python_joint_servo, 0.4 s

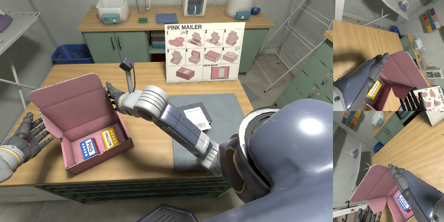R joints 28 26 -51 122 17 -76 120, 501 -14 1092, 44 87 -21, 69 -48 -54, 29, tips 55 104 75, 27 142 98, 4 153 102, -17 145 97, -40 123 85. L joints 54 25 -56 122 42 -73 100, 494 92 1085, 35 -92 -20, -74 -40 54, 29, tips 56 -104 74, 27 -143 97, 5 -154 102, -17 -145 97, -40 -123 85. Torso joints 616. Base. Head -32 52. Camera 96 -40 1471, 52 -33 -79, -53 -85 0
right.servo_j([0.483, 0.450, -0.893, 2.129, 0.288, -1.321, 2.103])
right.gripper.move(0.029)
right.move_thumb(0.055, 0.104, 0.075)
right.move_index(0.027, 0.142, 0.098)
right.move_middle(0.004, 0.153, 0.102)
right.move_ring(-0.017, 0.145, 0.097)
right.move_little(-0.040, 0.123, 0.085)
left.servo_j([0.944, 0.434, -0.981, 2.130, 0.726, -1.273, 1.737])
left.gripper.move(0.029)
left.move_thumb(0.056, -0.104, 0.074)
left.move_index(0.027, -0.143, 0.097)
left.move_middle(0.005, -0.154, 0.102)
left.move_ring(-0.017, -0.145, 0.097)
left.move_little(-0.040, -0.123, 0.085)
torso.move(0.616)
base.move(0.000, 0.000, 0.000)
head.move(-0.560, 0.906)

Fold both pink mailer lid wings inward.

right.servo_j([0.538, 0.327, -0.916, 2.179, 0.277, -1.259, 2.028])
right.move_thumb(0.055, 0.104, 0.074)
right.move_index(0.026, 0.144, 0.094)
right.move_middle(0.004, 0.152, 0.104)
right.move_ring(-0.017, 0.146, 0.097)
left.servo_j([1.029, 0.330, -0.994, 2.153, 0.786, -1.275, 1.613])
left.move_middle(0.004, -0.152, 0.104)
left.move_ring(-0.019, -0.144, 0.099)
head.move(-0.559, 0.906)
